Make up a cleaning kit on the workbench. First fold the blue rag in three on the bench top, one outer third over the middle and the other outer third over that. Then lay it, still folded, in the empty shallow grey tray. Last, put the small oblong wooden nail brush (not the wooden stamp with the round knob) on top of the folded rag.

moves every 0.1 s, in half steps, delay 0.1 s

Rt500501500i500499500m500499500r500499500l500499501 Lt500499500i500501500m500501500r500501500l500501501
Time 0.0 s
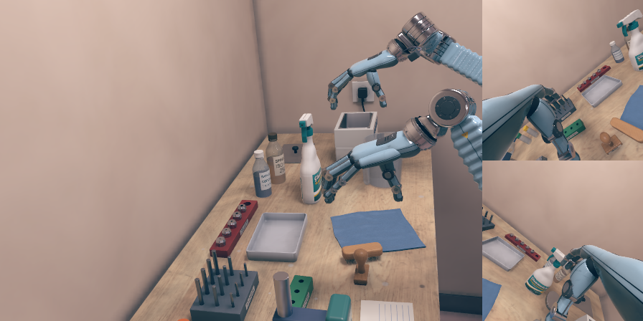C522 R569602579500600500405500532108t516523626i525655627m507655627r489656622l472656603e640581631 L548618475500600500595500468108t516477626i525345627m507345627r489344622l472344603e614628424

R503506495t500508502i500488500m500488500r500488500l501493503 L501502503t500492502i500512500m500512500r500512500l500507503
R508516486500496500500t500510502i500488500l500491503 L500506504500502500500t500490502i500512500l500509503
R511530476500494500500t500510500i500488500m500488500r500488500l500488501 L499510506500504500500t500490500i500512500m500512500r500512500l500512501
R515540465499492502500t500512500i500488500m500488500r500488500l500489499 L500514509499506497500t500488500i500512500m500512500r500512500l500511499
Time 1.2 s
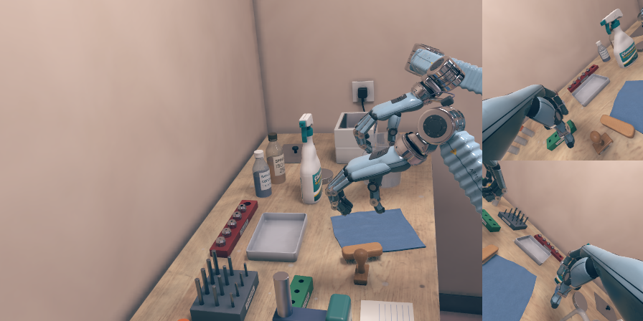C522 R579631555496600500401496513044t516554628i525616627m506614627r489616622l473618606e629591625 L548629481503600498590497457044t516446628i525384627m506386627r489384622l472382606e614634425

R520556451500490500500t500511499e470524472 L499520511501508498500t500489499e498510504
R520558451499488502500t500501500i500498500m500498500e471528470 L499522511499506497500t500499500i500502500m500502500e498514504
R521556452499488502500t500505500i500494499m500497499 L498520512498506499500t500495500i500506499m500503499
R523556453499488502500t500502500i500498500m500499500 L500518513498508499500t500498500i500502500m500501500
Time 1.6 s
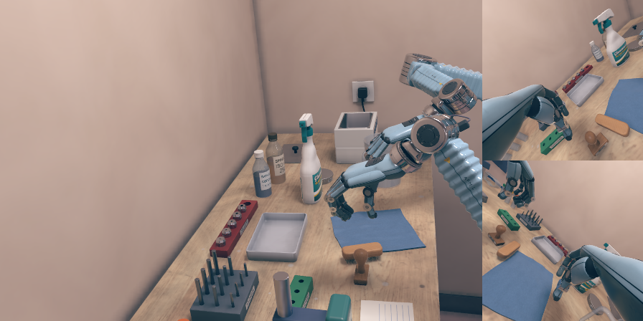C522 R583644544495600500400495505032t516562627i525611627m506611627r489613622l473616606e622597619 L547633484504600497588495452032t516438627i525389627m506389627r489387622l472384606e613637426

R521556452499488502500t500508499i500497500m500498500 L500520513501508498500t500492499i500504500m500502500
R520558451499490502500t500501499i500503500m500502500 L498520512501506498500t500499499i500497500m500498500
R519554456499490502500i500503500m500502500 L499520511498506499500m500498500
R519546460500490500500 L500516509498506499500
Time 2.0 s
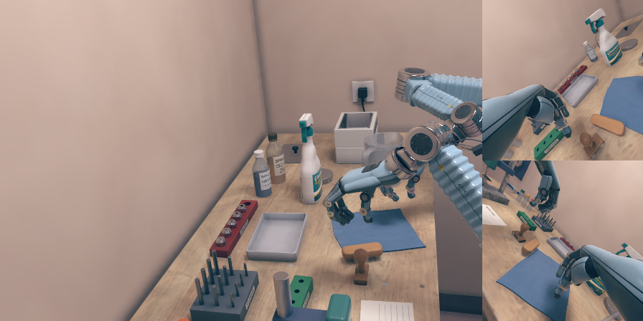C522 R587656533494600499400494496029t516566626i525611627m506612627r489613622l473616606e615606610 L547638486505600496585494448029t516434626i525389627m506388627r489387622l472384606e613640427

R514536469500492500500e487518470 L500512509500506500500
R510526478 L501508507
R507514488499498502500 L501506503
hold
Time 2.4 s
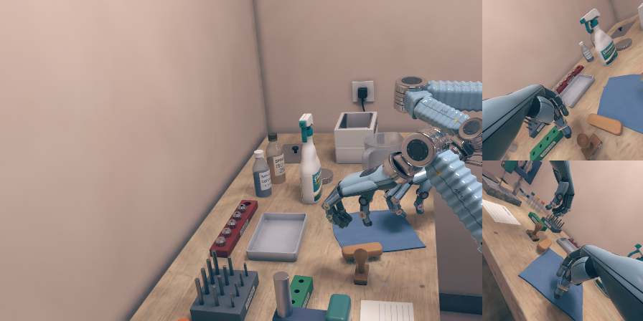C522 R589662528493600499401493492029t516566626i525612627m506612627r489613622l473616606e613610604 L547640488505600496584493446029t516434626i525388627m506388627r489387622l472384606e613641428

hold
hold
hold
R501518498
R501534498500502500500
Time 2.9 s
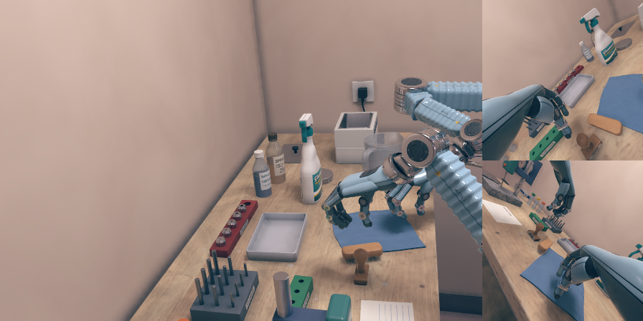C522 R589663528493600499401493492029t516566626i525612627m506612627r489613622l473616606e613611604 L546640488505600496584494446029t516434626i525388627m506388627r489387622l472384606e613641428

R501536498
R501532498500502500500
R500528500 L502498501
R500524500
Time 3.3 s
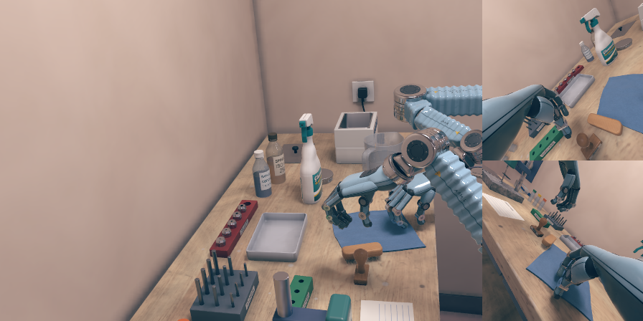C522 R589671528493600499400493494029t516566626i525612627m506612627r489613622l473616606e612617603 L547640488505600496584493446029t516434626i525388627m506388627r489387622l472384606e613641428

R503514499
hold
hold
R502502501
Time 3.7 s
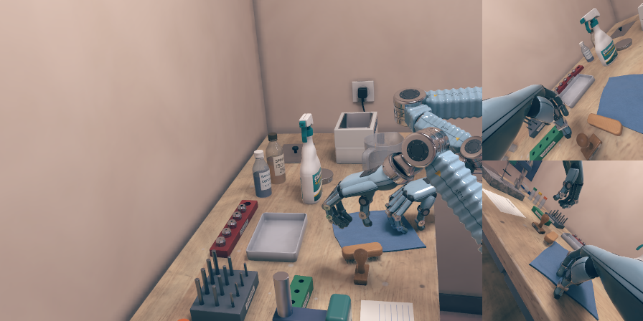C522 R590673527493600499400493494030t516566626i525612627m506613627r489613622l473616606e612618603 L547640488505600496584494446029t516434626i525388627m506388627r489387622l472384606e613641428

hold
R500504500e499494497
R500506500t500503501i500495500m500495500r500495500l500495500
R502506501t500505500
R502506501i500495501m500495501r500495500l500495500
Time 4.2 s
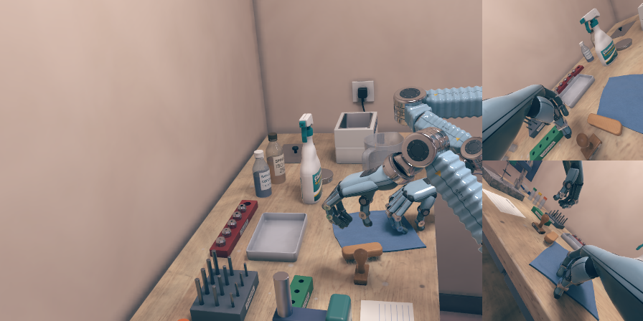C522 R589673527492600499401492494024t516568627i525609627m506609627r489609622l473612606e612617602 L547640488505600496584494446029t516434626i525388627m506388627r489387622l472384606e613641428

Rt500504501i500499500m500501500r500496500l500496500
Rt500508500i499497500m500499500r500496500l500496500
Rt501512496i499493498m500497499
Rt502515494i499491498m500495499
